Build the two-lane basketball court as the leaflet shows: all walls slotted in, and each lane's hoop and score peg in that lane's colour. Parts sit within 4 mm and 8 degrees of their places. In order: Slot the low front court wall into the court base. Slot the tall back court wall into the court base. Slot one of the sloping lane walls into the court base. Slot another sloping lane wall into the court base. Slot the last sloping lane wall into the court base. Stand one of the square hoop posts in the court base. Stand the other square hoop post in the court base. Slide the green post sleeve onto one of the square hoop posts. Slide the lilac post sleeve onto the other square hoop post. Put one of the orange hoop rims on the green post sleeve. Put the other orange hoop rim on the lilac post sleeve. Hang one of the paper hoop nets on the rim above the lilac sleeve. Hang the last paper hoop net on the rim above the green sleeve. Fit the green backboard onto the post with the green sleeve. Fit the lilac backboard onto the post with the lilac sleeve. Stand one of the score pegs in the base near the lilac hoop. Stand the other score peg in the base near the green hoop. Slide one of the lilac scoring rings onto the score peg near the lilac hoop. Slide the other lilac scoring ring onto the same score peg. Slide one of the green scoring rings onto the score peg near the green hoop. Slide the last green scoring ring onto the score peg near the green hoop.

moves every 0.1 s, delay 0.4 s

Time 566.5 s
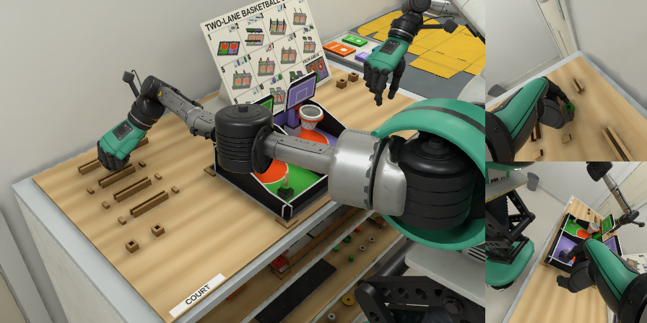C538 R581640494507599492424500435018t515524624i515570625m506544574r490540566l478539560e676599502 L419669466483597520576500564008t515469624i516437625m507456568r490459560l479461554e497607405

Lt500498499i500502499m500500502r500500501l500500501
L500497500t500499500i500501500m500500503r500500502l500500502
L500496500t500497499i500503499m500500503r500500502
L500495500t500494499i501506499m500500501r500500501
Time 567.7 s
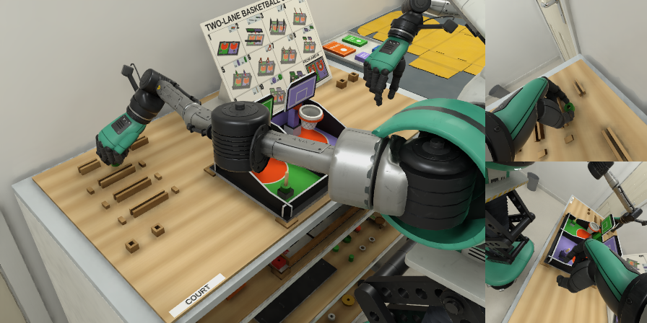C538 R581640494507599492424500435018t515524624i515570625m506544574r490540566l478539560e676599502 L420663466483597520576500564008t515469624i515436625m507456566r490458559l478460553e495604403

Lt500494499i501506499m500500501r500500501l500500501
Lt501493498m500499498r500500499l500500499
L501500500m500500497r500500497
Lt500496499m500499498r500499498l500499498
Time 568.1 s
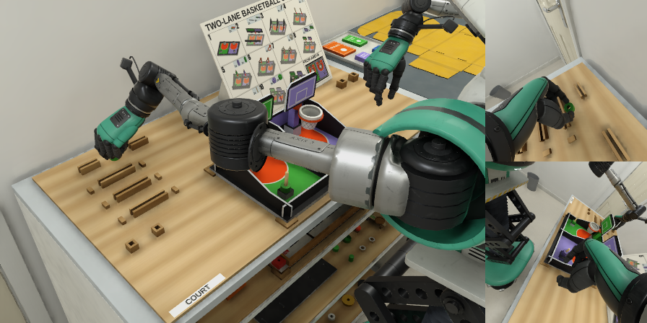C538 R581640494507599492424500435018t515524624i515570625m506544574r490540566l478539560e676599502 L420660466483597520576500564008t515470624i515436625m507457569r490459561l479460555e494603402

Lt500498500i501504499
Li500503499m500500501r500500501l500500501
Lt500498500i500502500m500501502r500501502
Li500501500m499501503r500501502l501501502
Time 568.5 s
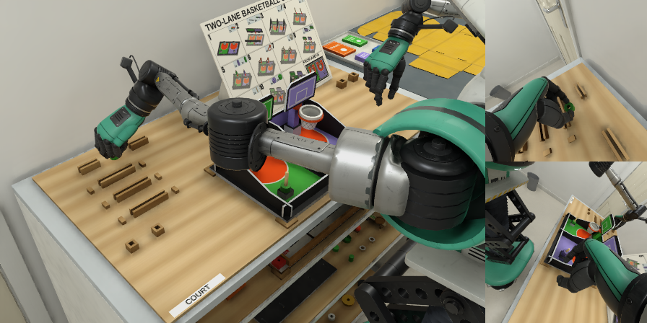C538 R581640494507599492424500435018t515524624i515570625m506544574r490540566l478539560e676599502 L420660466483597520576500564007t515469624i515436625m507456567r490459560l479460554e494603402

L501499499499502500500t500499500m499500503r500501502l501501502e498495496
L503498497499505500500m500500503r500500502
L506495494500509500500r500500502l500500502
L509495491501514499500i500501499m500500502
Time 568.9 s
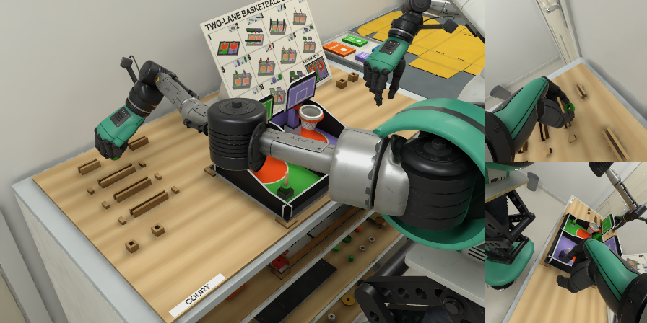C538 R581640494507599492424500435018t515524624i515570625m506544574r490540566l478539560e676599502 L420660466483597520576500564008t515470625i515436626m507457568r490459561l479460555e494603402

L511494490501516499500r500500501
L512494489500516500500r500500501
L512494490500516500500m500500501
L512494490500516499500t501496499i500503500
